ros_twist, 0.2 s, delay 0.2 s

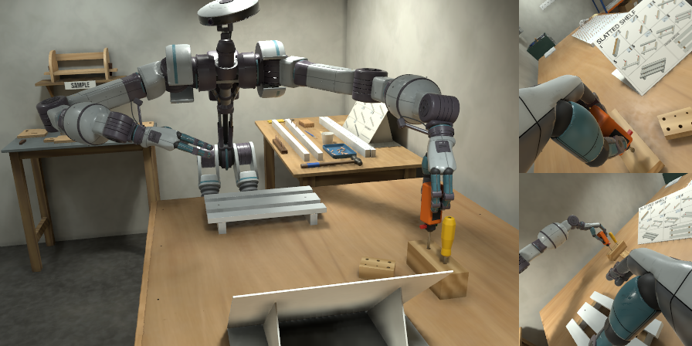R 561 -158 1078, -43 80 -42, 88 47 0, 119, tips 21 -14 152, 30 129 154, 6 130 155. L 1025 441 1002, 1 -1 -100, -97 24 -1, 31, tips 40 -33 152, 28 -88 155, 5 -79 152. Base. Camera 2153 -198 1496, -94 15 -31, 16 99 -3

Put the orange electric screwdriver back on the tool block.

right_twist: {linear: {x: 0.000, y: 0.000, z: 0.000}, angular: {x: 0.00, y: 0.00, z: 0.00}}
right_gripper: {position: 0.119}
right_thumb: {thumb_x: 0.000, thumb_y: 0.000, thumb_z: 0.000}
right_index: {index_x: 0.000, index_y: 0.000, index_z: 0.000}
right_middle: {middle_x: 0.000, middle_y: 0.000, middle_z: 0.000}
left_twist: {linear: {x: 0.003, y: 0.001, z: -0.041}, angular: {x: 0.00, y: 0.00, z: 0.00}}
left_gripper: {position: 0.016}
left_thumb: {thumb_x: 0.000, thumb_y: 0.000, thumb_z: 0.000}
left_index: {index_x: 0.000, index_y: 0.000, index_z: 0.000}
left_middle: {middle_x: 0.000, middle_y: 0.000, middle_z: 0.000}
cmd_vel: {linear: {x: 0.000, y: 0.000}, angular: {z: 0.00}}
